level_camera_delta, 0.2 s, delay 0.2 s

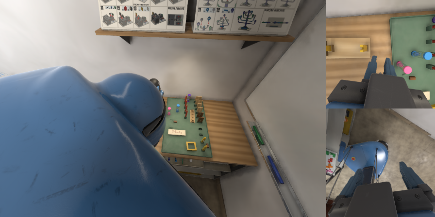R 278 741 -165, 0 100 0, 50 0 -87, 94. L -35 659 663, 13 94 32, 93 0 -37, 22. Base. Head 60 50. Camera 1588, 0 77 64, 100 0 0

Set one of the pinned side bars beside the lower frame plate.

R500500500 L576502426500535500505 B500500500
